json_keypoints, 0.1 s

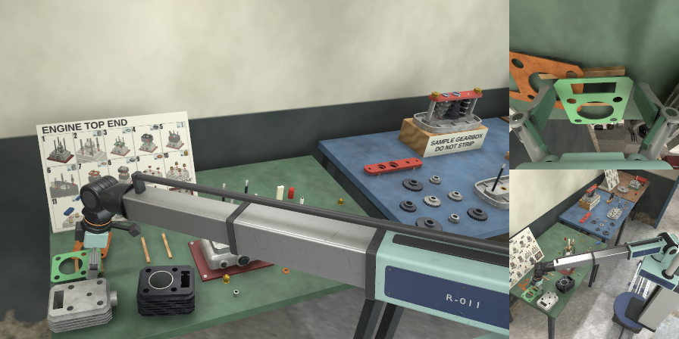R 783 638 14, 9 20 -98, -99 8 -8, 96. Base. Camera -109 606 850, 77 -35 -54, -36 -93 8
{"arm": {"points": [772.5, 613.3, 131.5, 840.9, 633.3, 18.9, 725.6, 642.2, 10.1]}, "base": [0.0, 0.0, 0.000]}

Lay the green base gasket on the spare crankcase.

{"arm": {"points": [772.5, 613.3, 131.7, 832.5, 633.9, 18.5, 734.2, 641.5, 10.9]}}
